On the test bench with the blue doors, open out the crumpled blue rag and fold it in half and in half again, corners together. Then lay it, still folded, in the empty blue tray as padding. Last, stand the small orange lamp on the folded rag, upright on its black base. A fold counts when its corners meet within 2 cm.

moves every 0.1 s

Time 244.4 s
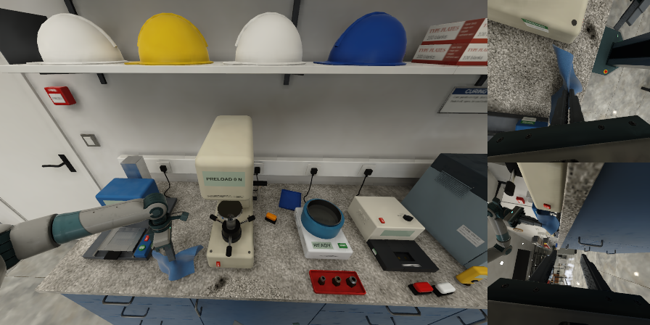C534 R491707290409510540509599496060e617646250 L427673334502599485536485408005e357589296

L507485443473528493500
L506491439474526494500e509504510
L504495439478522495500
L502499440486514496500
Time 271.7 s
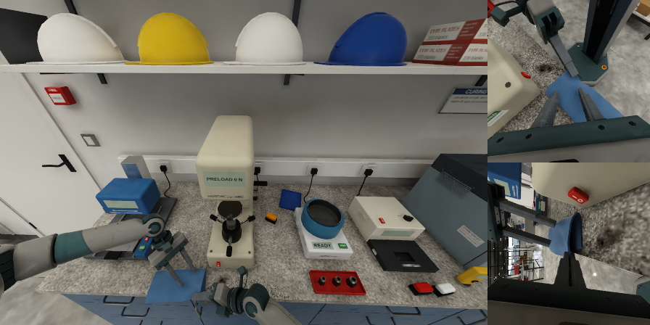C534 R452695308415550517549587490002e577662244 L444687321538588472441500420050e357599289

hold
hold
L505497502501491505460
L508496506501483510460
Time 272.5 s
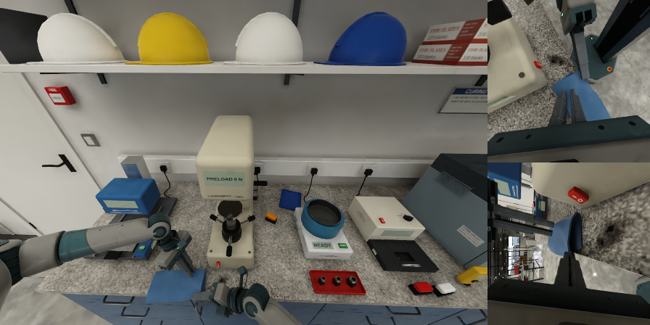C534 R452695308415550517549587490002e576662244 L447686325528595485470494405000e359598291

L514502512502474514500
L515506514502476513500
L512510511501482510500
L509513508501489506500
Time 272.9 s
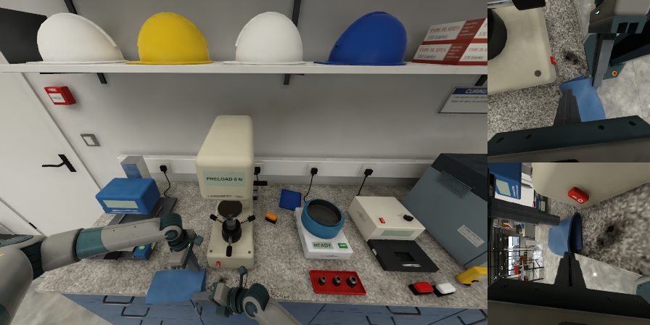C534 R452695308415550517549587490002e576662244 L451688329518598492494493400000e365602297

L505515504
R501498500 L503515501
R502495504499503496500 L502510500
R504493511498506492500 L502505499
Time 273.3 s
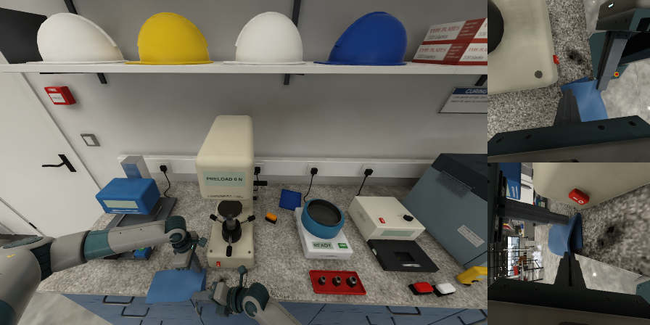C534 R452695308415550518549586490002e576662244 L452692330517598493497493400000e367605298

R506493516498508491500
R507496520498508491500
R508499522498507492500
R508501521499506494500
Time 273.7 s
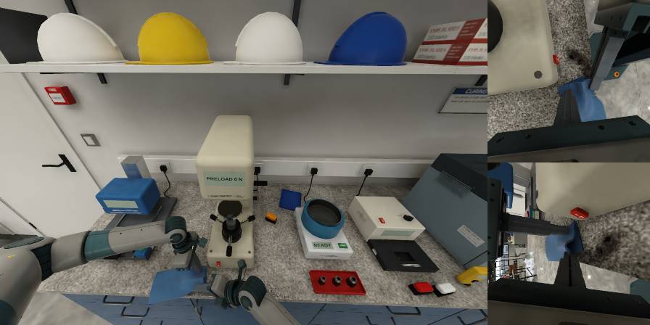C534 R454693315423559523557581483002e570663244 L452693330517598493497493400000e368605298

R507504517499504496500
R505507510
hold
R502503501
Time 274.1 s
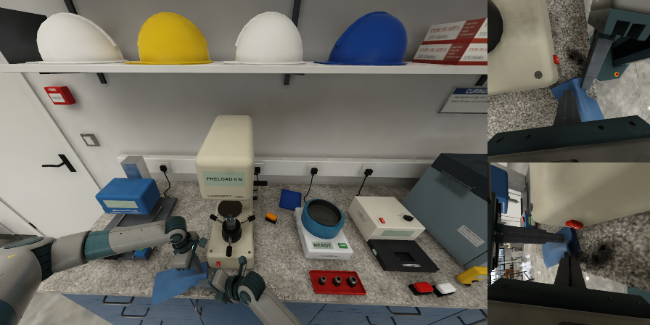C534 R455695318425561525558579481002e569663245 L452693330517598493497493400000e368605298

hold
hold
R499495494500500499500 L499491500500500501530
R496491488500500500500 L498483501
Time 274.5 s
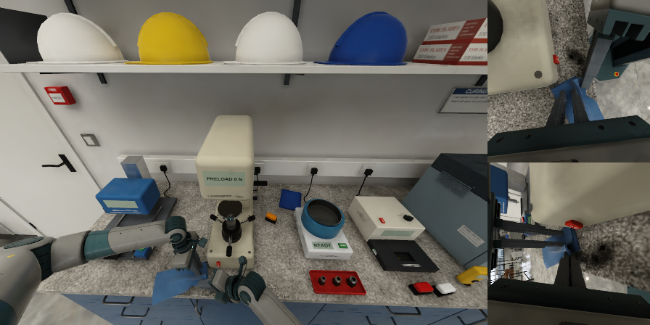C534 R455695318425561525558579481002e569663245 L452692330517598493497493400029e368605298

R493490480501498503500 L496478502498498501500
R491491476502496507500 L494477501495496501500
R491494473503493510500e518498494 L492480501491494502500
R492495473503493511500e522497498 L492483500489493503500
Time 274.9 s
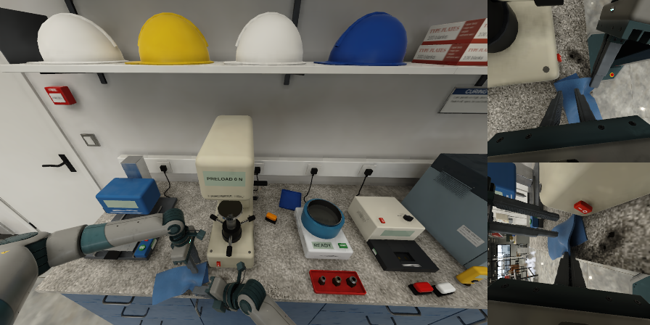C534 R452693311420556522554583485002e570663242 L450686331516598488501488401030e367602299

R495498480503494509500e518497500
Re511499501 L498493500495497502500
hold
hold
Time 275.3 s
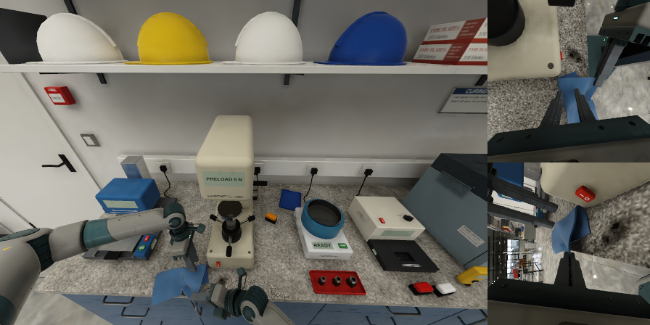C534 R451692307416550520549586489002e574663241 L449684331515597483505482402030e367600300

L500499498
hold
hold
hold
R501499499500500500522 L486497493510507496515
